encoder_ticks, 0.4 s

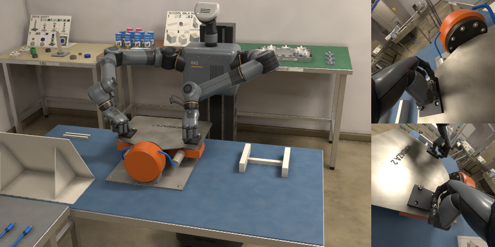R joints 69 82 -70 93 127 -63 -57, 578 -295 117, -3 -2 -100, 27 96 -3, 1, tips 16 32 107, 25 54 108, 6 44 71, -13 41 63. L joints 100 47 -102 116 59 -73 112, 571 16 118, 0 0 -100, -97 -25 0, 1, tips 17 -33 107, 25 -57 108, 6 -44 69, -13 -40 61. Torso joints 587. Base. Camera 2228 515 990, -87 -27 -41, -28 96 -3
2835,2976,1256,3103,3489,1330,1404,1,16,32,107,25,54,108,6,44,71,-13,41,63,3186,2588,893,3363,2715,1212,3326,1,17,-33,107,25,-57,108,6,-44,69,-13,-40,61,587,0,0,2048

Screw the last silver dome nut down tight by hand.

2852,3106,1156,3340,3153,1598,2049,0,18,41,103,24,44,103,6,44,67,-13,41,59,3181,2710,855,3383,2705,1579,2839,0,19,-42,104,24,-48,104,6,-44,64,-13,-41,58,586,0,0,2048
